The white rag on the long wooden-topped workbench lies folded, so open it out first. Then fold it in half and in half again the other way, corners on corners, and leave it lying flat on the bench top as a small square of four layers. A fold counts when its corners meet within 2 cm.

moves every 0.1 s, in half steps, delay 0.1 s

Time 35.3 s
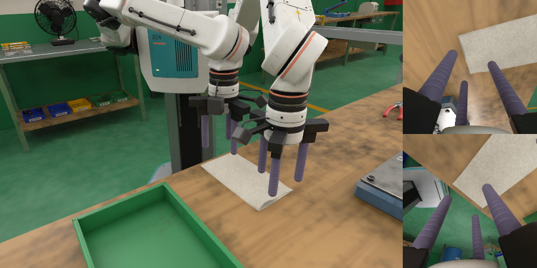C527 R512584395499600500556501417070e437502456 L536584358500600500444500583070e542476447

hold
hold
R498498503
L501496503
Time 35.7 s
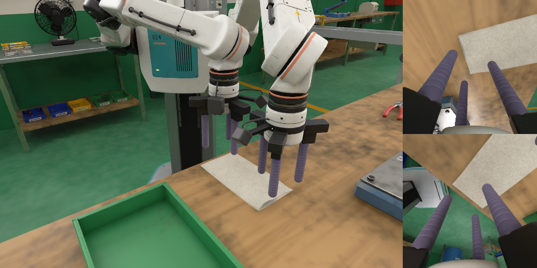C527 R512584395500600500556500417070e437502456 L536584358500600500444500583070e542476447

hold
L499498502
hold
hold
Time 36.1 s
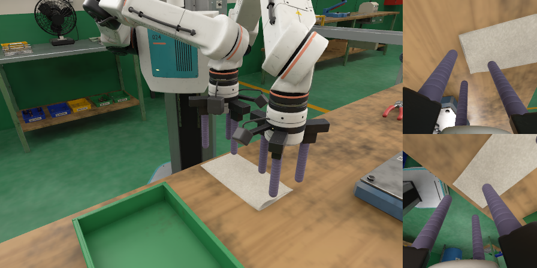C527 R512584395500600500556500417070e436502456 L537584358500600500444500583070e543476446

R497516501 L496514503
R495532502 L496530503
R497534501 L497534501
R497526501 L499526502
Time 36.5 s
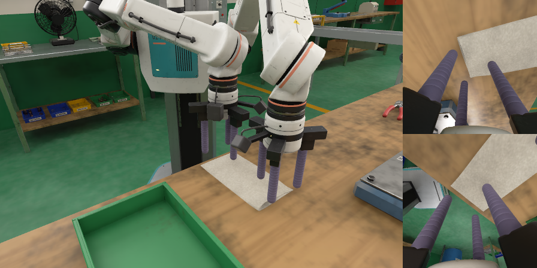C527 R511589395500600500556500417070e436503455 L536589358500600500444500583070e542477445

R498518503 L498516503
R498510503 L498508503
R498504503 L499502502
hold
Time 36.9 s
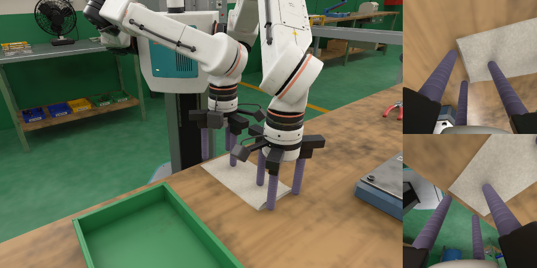C527 R511593395500600500556500417070e436506454 L536593358500600500444500583070e542479444

hold
hold
R497498498500500500492 L495502502500500500492
R494498494500500500483 L490502501500500500483
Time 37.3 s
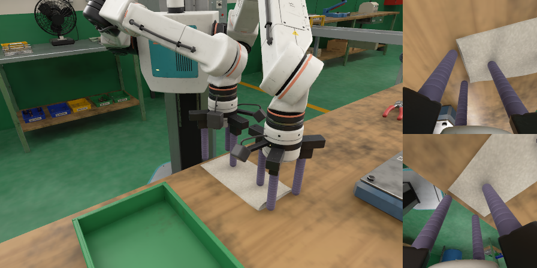C527 R511593395500600500556500417070e436506454 L536593358500600500444500583070e542479444

R492500493 L487500502
R492498493498500499477 L487500502500500500481
R495498493 L490500501
R495498493500500500491 L490500501498500499491
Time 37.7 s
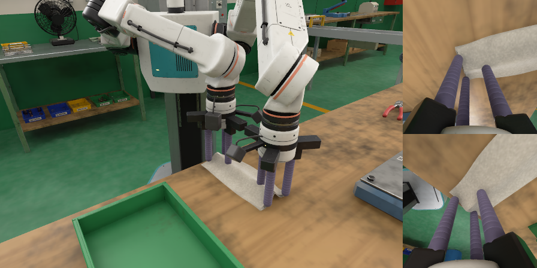C527 R510593393500600500556500417043e436507454 L534593358500600501444499583044e541480443

R494498494 L487502502
R494498494 L489502503
hold
R497500501 L496502503
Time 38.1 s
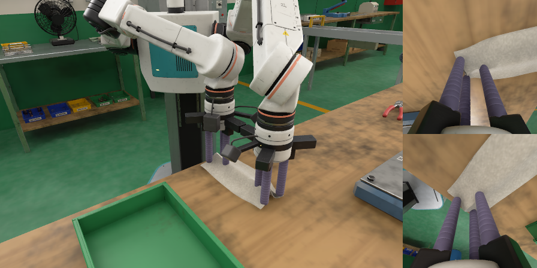C527 R509593391500600500556500417034e436507454 L532593358500600500444500583035e540479443

hold
hold
R499498502501500498500
L499500502501500498500
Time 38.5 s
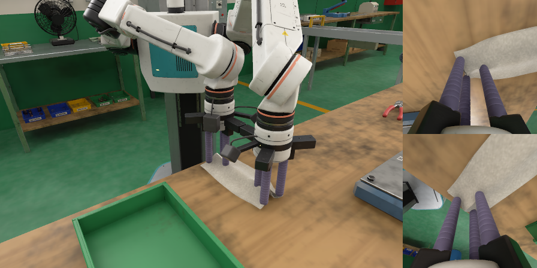C527 R509593391500600500556500417034e436508454 L532593358500600500444500583035e540479443

R499498502502500497500 L499500502502500497500
R498496503 L499500502502500497500
R498496503501500498500
R499498502501500498500 L498498503501500498500
